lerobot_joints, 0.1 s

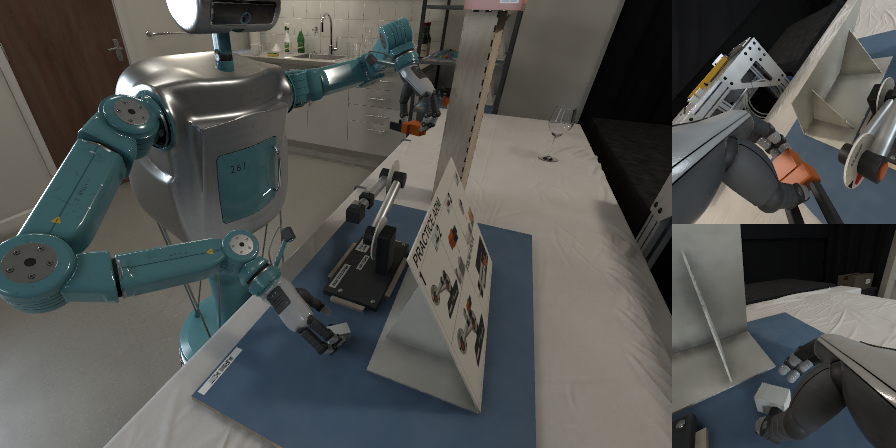R joints 59 58 -79 125 -1 -64 142, 541 -190 54, 45 55 -70, 77 -64 0, 60, tips 15 9 124, 21 85 126, 4 84 125. L joints 116 77 -72 125 88 -82 36, 468 301 313, 0 0 -100, -97 24 0, 45, tips 16 -18 124, 22 -77 125, 5 -78 125. Torso joints 189. Base. Camera 789 -555 558, -47 71 -53, 83 56 1
{"right_j1.pos": 59.3, "right_j2.pos": 57.9, "right_j3.pos": -79.3, "right_j4.pos": 125.1, "right_j5.pos": -0.9, "right_j6.pos": -63.7, "right_j7.pos": 141.9, "right_grip.pos": 63, "right_thumb_x.pos": 15.2, "right_thumb_y.pos": 8.8, "right_thumb_z.pos": 124.2, "right_index_x.pos": 21.0, "right_index_y.pos": 84.5, "right_index_z.pos": 125.8, "right_middle_x.pos": 3.6, "right_middle_y.pos": 84.1, "right_middle_z.pos": 125.4, "left_j1.pos": 116.0, "left_j2.pos": 77.0, "left_j3.pos": -72.2, "left_j4.pos": 125.3, "left_j5.pos": 88.5, "left_j6.pos": -82.3, "left_j7.pos": 36.0, "left_grip.pos": 47, "left_thumb_x.pos": 16.2, "left_thumb_y.pos": -17.7, "left_thumb_z.pos": 124.4, "left_index_x.pos": 22.2, "left_index_y.pos": -77.1, "left_index_z.pos": 125.3, "left_middle_x.pos": 4.9, "left_middle_y.pos": -78.0, "left_middle_z.pos": 125.3, "t1.pos": 188.9, "forward.pos": 0.0, "left.pos": 0.0, "turn_left.pos": 0.0}

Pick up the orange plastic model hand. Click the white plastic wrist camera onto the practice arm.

{"right_j1.pos": 58.8, "right_j2.pos": 57.5, "right_j3.pos": -79.4, "right_j4.pos": 124.5, "right_j5.pos": -1.5, "right_j6.pos": -63.4, "right_j7.pos": 142.0, "right_grip.pos": 63, "right_thumb_x.pos": 15.3, "right_thumb_y.pos": 8.8, "right_thumb_z.pos": 124.2, "right_index_x.pos": 21.0, "right_index_y.pos": 84.4, "right_index_z.pos": 125.7, "right_middle_x.pos": 3.7, "right_middle_y.pos": 83.9, "right_middle_z.pos": 125.4, "left_j1.pos": 116.0, "left_j2.pos": 77.0, "left_j3.pos": -72.2, "left_j4.pos": 125.3, "left_j5.pos": 88.5, "left_j6.pos": -82.3, "left_j7.pos": 36.0, "left_grip.pos": 31, "left_thumb_x.pos": 19.7, "left_thumb_y.pos": -59.7, "left_thumb_z.pos": 108.4, "left_index_x.pos": 20.7, "left_index_y.pos": -48.7, "left_index_z.pos": 117.3, "left_middle_x.pos": 4.4, "left_middle_y.pos": -62.5, "left_middle_z.pos": 121.1, "t1.pos": 189.0, "forward.pos": -0.3, "left.pos": 0.0, "turn_left.pos": 0.0}
